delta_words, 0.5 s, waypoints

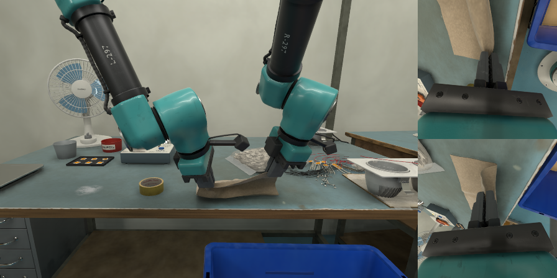R 165 201 506, -21 91 35, 22 40 -89, 2. L -6 217 477, 24 89 40, -15 44 -89, 3. Camera 277, 0 23 97, 100 -1 0

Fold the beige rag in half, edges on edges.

R right 1 near 4 tipaway 1 close 2 L down 3 near 5 tipaway 1 open 2
